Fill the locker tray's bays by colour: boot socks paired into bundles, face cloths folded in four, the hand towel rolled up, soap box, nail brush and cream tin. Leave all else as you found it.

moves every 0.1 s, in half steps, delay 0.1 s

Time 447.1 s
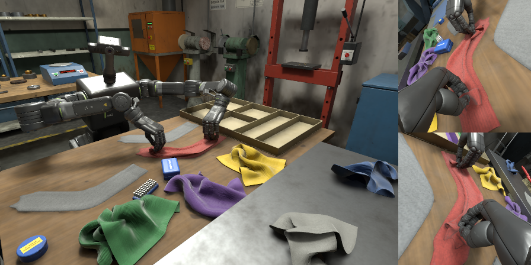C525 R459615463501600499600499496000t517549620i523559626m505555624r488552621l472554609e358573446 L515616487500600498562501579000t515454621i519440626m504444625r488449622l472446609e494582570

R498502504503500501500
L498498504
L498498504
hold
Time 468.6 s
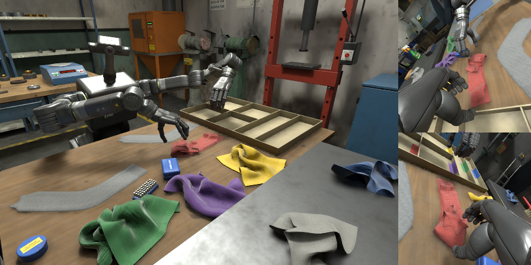C525 R479604463516599504596483521062t515508624i521585625m504585625r487586622l474585610e371576449 L524589509493599488549514586044t515483625i521424625m504423625r488423622l472421609e500574592

R498506501501502497500t500502500i500499500r500497500l499501499
R494520499502504492500t501507500i500496500m500498500l499500499e486512493
R493534497502506489500t500502500i500498500r500498500l499503499
R494540494503508486500t500504500i500495500m500495500r500495500l499503498
R498536497502508489500t500502500i500496500m500495500l499504498
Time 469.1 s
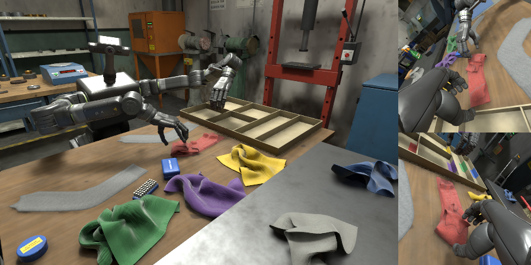C525 R479607463520598504596480519057t515512624i521583625m504585625r487584622l473582611e368577448 L524589509493599488549514586044t515483625i521424625m504423625r488423622l472421609e500574592

R497526499t500507500m500499500r500495500l499499498
R497516502t501517498i500492499m500497499r500496500l499496498
R497514502t500502500i500498500m500499500r500498500l499503498
R497512499t500495500i500501500r500501500l500501499
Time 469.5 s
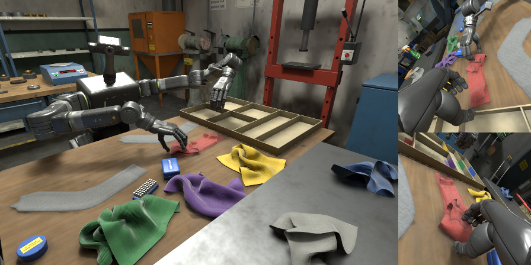C525 R479614462526597504595474515044t515520624i521578625m504581625r487578622l473580610e365581446 L524589509493599488549514586044t515483625i521424625m504423625r488423622l472421609e500574592

Rl500501500
Ri500503500
Rt499495500
Rt499495500
Rt499494501
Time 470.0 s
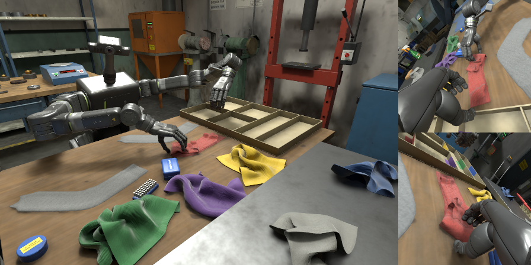C525 R479616462526596504595474515046t515518624i521579625m504579625r487579622l472581609e365582446 L524589509493599488549514586044t515483625i521424625m504423625r488423622l472421609e500574592

R498502501t500498501r500496500l500496500
R501502502501500497500t500504500i500497500m500498500r500495500l500495500
Rt501513498i500493499m500496499
R503504501501500497500t502524495i500488499m500494499l500498500
R506502501499500496500t501522495i500488499m500493499r500498500l500497500
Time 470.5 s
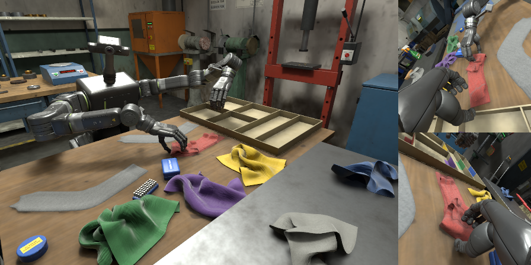C525 R479616462527596505595473515036t516525623i521575625m504577625r487574622l472577609e365583446 L524589509493599488549514586044t515483625i521424625m504423625r488423622l472421609e500574592

R504498502499500496500t502523492i500485497m500491498r500496500l500495500
R501498502499500496500t501516494i499487497m500491499r500494500l500493500
R501500502502500496500i499489497m500492499r500493500l500494500
R501500502502500496500t501510496i499488497m500493499r500494500l500495500
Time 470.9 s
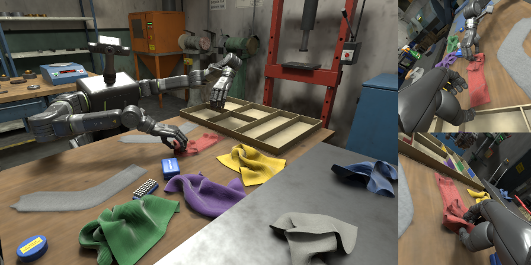C525 R480616462530595504594470515008t517544618i521566624m504569623r487570622l472572609e365584446 L524589509493599488549514586044t515483625i521424625m504423625r488423622l472421609e500574592

R501500502499500496500t501511496i500488497m500494499r500495500l500496500
R501500502499500496500t502513495i500487496m501494498l500496500
R501502502501500494500m501494499r500497500
R501502502501500494500t502514494i500486496m501493498l500497500
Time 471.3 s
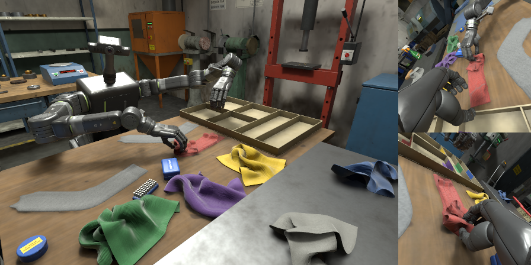C525 R481616462533594505593467514005t517545619i521565624m504565624r487564622l472565609e365585446 L524589509493599488549514586044t515483625i521424625m504423625r488423622l472421609e500574592

R501502502499500496500r500498500
R501500502499500496500t501514494i499485496m500493498r500498500
R502502503501500494500l500499500
Rt501515493i499484495m500493498r500498499l500499500
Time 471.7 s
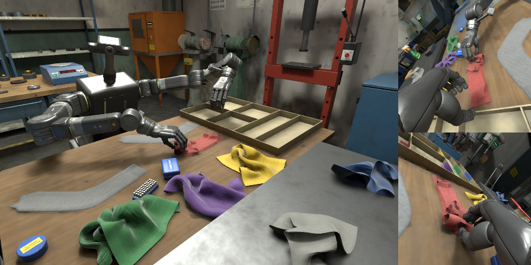C525 R482616462536593505592464514004t517545619i521564625m504564624r487562622l472563609e364586446 L524589509493599488549514586044t515483625i521424625m504423625r488423622l472421609e500574592

Rt501516493m500492498l500498500
Rr500498500
Ri500484494m500492497
Rt502517492i499483494m500492497r500498500l501499500
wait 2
Rm501492497
hold
R501498502498498501500 L501496504
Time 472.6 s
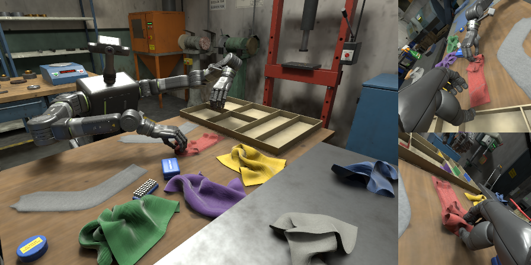C525 R482616462538592506591462514004t517545620i520564625m504563625r487559622l473560609e364587446 L524589509493599488549514586044t515483625i521424625m504423625r488423622l472421609e500574592

R505486504497494502500 L504494514498498501500
R510476508496492505500e523482506 L510492522
R512470511494492506500e527478509 L513490527498496501500
R512468511492492505500 L513490527498496501500
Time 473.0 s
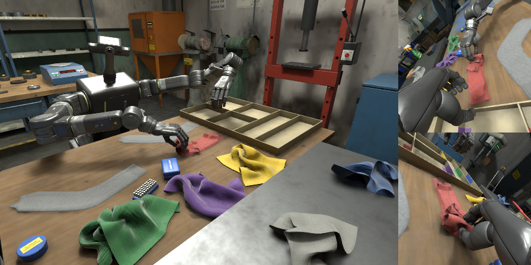C525 R483614463536593506592464518004t517545620i520564625m504563625r487559622l473560609e366585446 L525589512493599487548515587044t515483625i521424625m504423625r488423622l472421609e500575594

R512468511493492504500r500499500 L511488528496496501500
R514472510494492506500l500499500 L509490528
R517476511492492505500 L511492528498496501500
R519476514492490505500m500492497 L514492525498496501500e501494509
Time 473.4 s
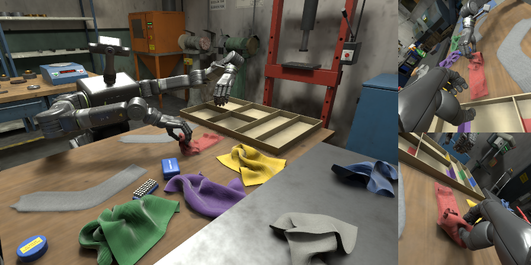C525 R487608465531595503592470525004t517545620i520564625m504563625r487558622l473560609e372581448 L529587518493599484545517588044t515483625i521424625m504423625r488423622l472421609e501575598

R518478517490490507500 L515490526497496502500e500494512
R519478519490490507500i500482494 L513488527
R519480519490490507500t501518492 L510490527498496501500
R521480517490490507500 L511490524498496501500
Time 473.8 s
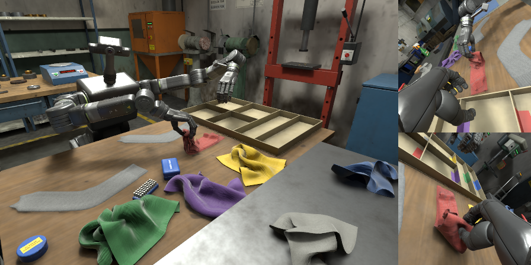C525 R491604469526597498591476534003t517544620i520564625m503562625r487558622l473559609e379578452 L532585523492598483543519588044t515483625i521424625m504423625r488423622l472421609e501574602

R519482519490490507500m501492497r500499500 L512490526498496501500
R519486519489490505500t501519491l500499500 L510492522498498501500
R518492517489488505500i500481494m501491497r500498500 L504494514
R518498517489486505500
